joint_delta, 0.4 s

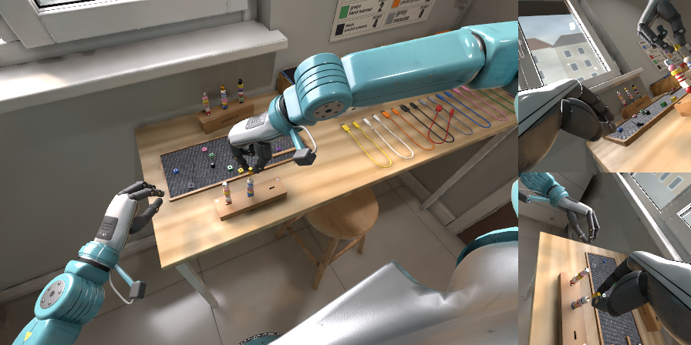R joints 101 64 -103 130 62 -48 34, 448 -173 126, 0 0 -100, 74 68 0, 1, tips 16 34 124, 16 56 126, 7 44 65. L joints 22 28 -43 101 -41 1 81, 519 21 55, 50 -64 -59, -54 30 -79, 2, tips 15 -38 124, 21 -55 125, 4 -56 125. Torso joints 229. Base. Camera 165 -36 524, 52 -29 -80, -49 -87 0

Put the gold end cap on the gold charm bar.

R485494498500478505513499t500504499i501496499m500500503 L500500500500500500500499t500500500i500500500m500500500 B500500500
